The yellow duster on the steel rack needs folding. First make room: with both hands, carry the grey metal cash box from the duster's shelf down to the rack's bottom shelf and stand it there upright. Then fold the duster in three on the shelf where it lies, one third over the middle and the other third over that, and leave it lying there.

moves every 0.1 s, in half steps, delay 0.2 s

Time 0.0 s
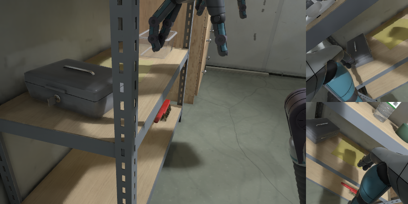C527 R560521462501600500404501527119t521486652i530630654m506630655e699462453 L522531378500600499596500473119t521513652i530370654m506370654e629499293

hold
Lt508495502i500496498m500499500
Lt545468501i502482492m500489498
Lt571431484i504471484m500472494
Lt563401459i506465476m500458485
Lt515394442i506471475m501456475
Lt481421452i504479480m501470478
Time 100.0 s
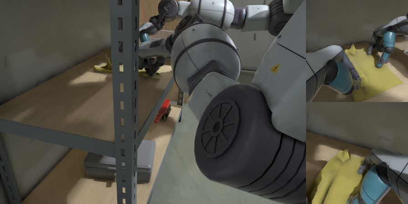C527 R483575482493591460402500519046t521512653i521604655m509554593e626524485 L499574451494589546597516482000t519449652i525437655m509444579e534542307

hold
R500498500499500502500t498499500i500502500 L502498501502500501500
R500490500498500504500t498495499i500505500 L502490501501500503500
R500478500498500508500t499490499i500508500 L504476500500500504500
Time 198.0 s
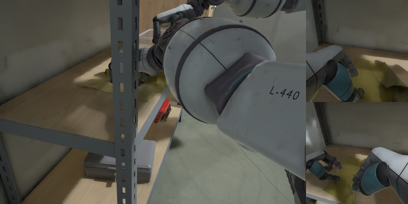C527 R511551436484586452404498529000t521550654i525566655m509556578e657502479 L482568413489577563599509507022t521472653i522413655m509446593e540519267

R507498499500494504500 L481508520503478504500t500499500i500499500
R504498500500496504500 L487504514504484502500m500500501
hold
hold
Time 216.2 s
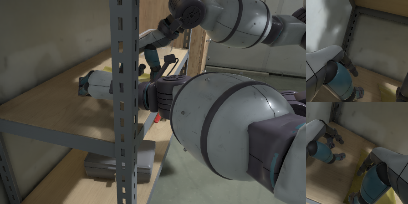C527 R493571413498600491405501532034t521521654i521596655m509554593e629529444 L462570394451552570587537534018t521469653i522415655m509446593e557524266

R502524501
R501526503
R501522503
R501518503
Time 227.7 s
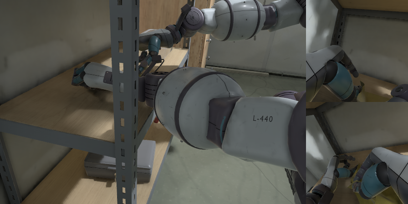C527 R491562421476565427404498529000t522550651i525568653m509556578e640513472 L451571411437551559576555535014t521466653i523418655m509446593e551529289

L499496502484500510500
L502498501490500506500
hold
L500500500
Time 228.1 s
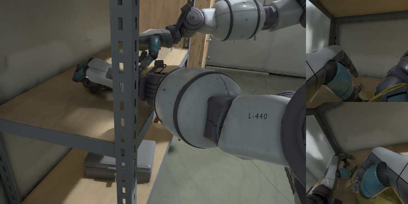C527 R491562420476565427404498529000t522550651i525568653m509556578e640513472 L451570411433553552572564527014t521466653i523418655m509446593e550528290

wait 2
L502500496497502501500
L504500491495506502500
L511498486490510502500
L518498482487514505500
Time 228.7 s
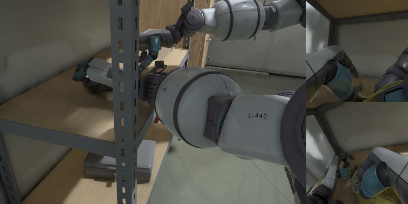C527 R491562421476565427404498529000t522550651i525568653m509556578e640513472 L451570411433553552572565526014t521466653i523418655m509446593e550528290

L530498483484518506500
L540498490485520504500
L546498496485518504500e496488458
L547498500485516504500e497490465
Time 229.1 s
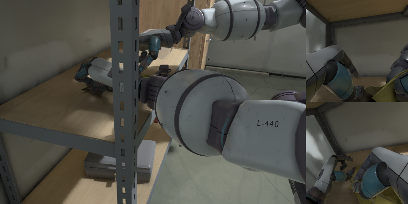C527 R491562421476565427404498529000t522550651i525568653m509556578e641513472 L455570408436556553572569513014t521466653i523418655m509446593e549526281

L541498511490512502500e500494482
L533500518493508501500
L526500528
L522500533
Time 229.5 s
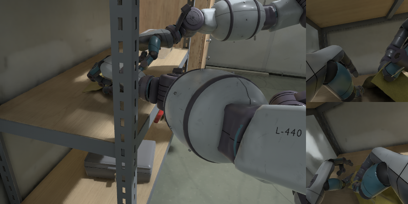C527 R491562420476565427404498529000t522550651i525568653m509556578e640513472 L464570408441561553571570498014t521466653i523418655m509446593e549525275

L514500531
L505500522
L491500514
L480500506500498500500
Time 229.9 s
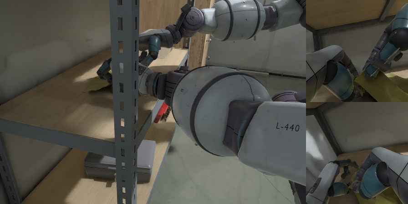C527 R491562420476565427404498529000t522550651i525568653m509556578e640513472 L469570415442561553571571496014t521466653i523418655m509446593e551527280

L472500502502496501500
L473500500e486498511
L473502500499496502500e484498510
L471500500
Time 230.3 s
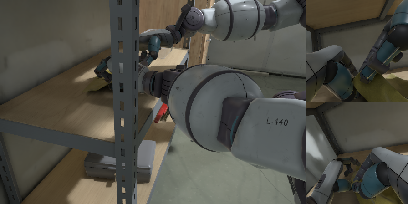C527 R491562421476565427404498529000t522550651i525568653m509556578e640513472 L466570416441561553571571497014t521466653i523418655m509446593e550527282

L472500502
L473500500500498500500
L479502501500496500500
L485500499
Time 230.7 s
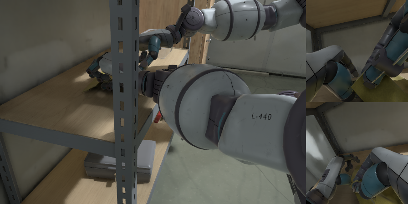C527 R491562421476565427404498529000t522550651i525568653m509556578e640513472 L460570416439560551570572499014t521466653i523418655m509446593e546526284

L492500498
hold
hold
L497500501502500501500t500498500i500502500
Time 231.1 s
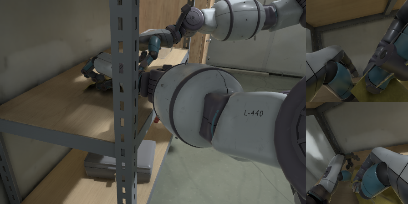C527 R491562421476565427404498529000t522550651i525568653m509556578e640513472 L456570416438560550570572500014t521466653i523418655m509446593e546526285

L496502500t500497500
L491504500504498500500t501493499i501506499m500500498
L489504499505498498500t500498500i500501500m500500501
L490504502505498498500t499497501i500503501m500500501
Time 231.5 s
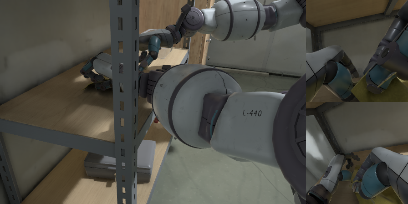C527 R491562421476565427404498529000t522550651i525568653m509556578e640513472 L456570416438560551570572500011t522464653i523419655m509446592e545526285

L495504502505498498500t499499501i500503501
L502506501t500497500
Lt500495500i501506500
L504504500t500495500i501506500
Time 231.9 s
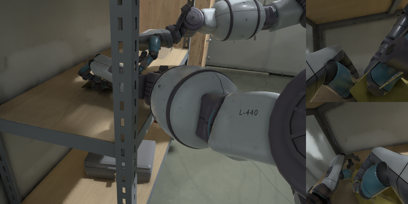C527 R491562421476565427404498529000t522550651i525568653m509556578e640513472 L454571416438558552571571505005t521460653i524424655m509446593e545526287

L504504502t500496500i501506500
L504504502t500495500i501506500
L502502501t500495500i501506500
Lt500495500i501506499
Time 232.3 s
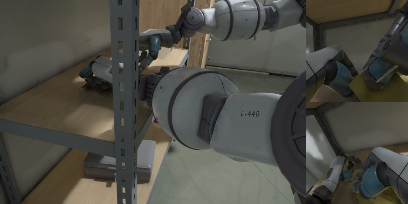C527 R491562421476565427404498529000t522550651i525568653m509556578e640513472 L455572416438558552571571505000t521455653i525431655m509446593e546527287

Lt500495500i501507499
Lt500493499
Lt500493498i501508498m500500499
Lt501485495i502515495m500500496
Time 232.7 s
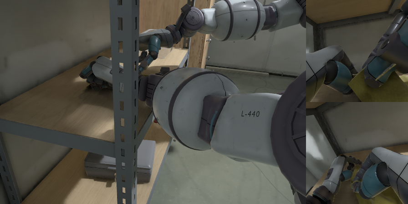C527 R491562420476565427404498529000t522550651i525568653m509556578e640513472 L455572416438558552570571505000t521453655i525433656m509446593e546527287

Lt502481493i503520493
Lm500500496
Li503519493m500500496
Lm500500496
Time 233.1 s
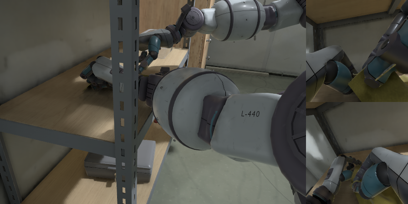C527 R491562420476565427404498529000t522550651i525568653m509556578e640513472 L455572416438558552570571505000t521454654i525434656m509446589e546527287

Lm500500496
Lt502481495i503515495m500500496
L500500500t501483496i502513496m500500496
R502500501498498504500 L501496503t501487497i502510497m500500496
